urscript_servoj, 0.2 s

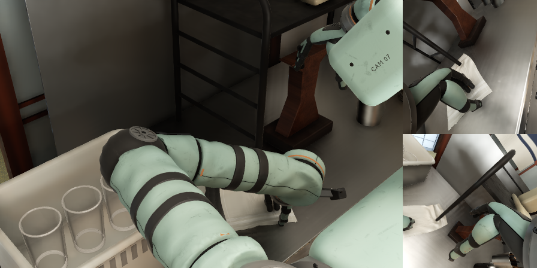R joints 73 99 -34 140 117 -98 95, 388 -261 1112, 0 0 -100, 100 0 0, 81, tips 13 -10 103, 18 89 104, 3 90 105. L joints 100 13 -97 109 67 -84 127, 357 -137 864, 0 0 -100, -87 49 0, 28, tips 13 -19 105, 18 -60 105, 3 -60 105. Torso joints 230. Camera -101 474 1604, 60 -54 -59, -67 -74 -1
servoj([1.2777, 1.7301, -0.5900, 2.4374, 2.0467, -1.7075, 1.6643]) # right
rq_move(0) # right
set_thumb([0.013, -0.010, 0.103]) # right
set_index([0.018, 0.089, 0.104]) # right
set_middle([0.003, 0.090, 0.105]) # right
servoj([1.7468, 0.2265, -1.6855, 1.8971, 1.1659, -1.4659, 2.2119]) # left
rq_move(166) # left
set_thumb([0.013, -0.019, 0.105]) # left
set_index([0.018, -0.060, 0.105]) # left
set_middle([0.003, -0.060, 0.105]) # left
set_torso([0.230])

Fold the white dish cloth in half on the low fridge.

servoj([1.7400, 0.2240, -1.6900, 1.8928, 1.1575, -1.4631, 2.2111]) # left
set_index([0.018, -0.060, 0.106]) # left
set_middle([0.004, -0.059, 0.105]) # left
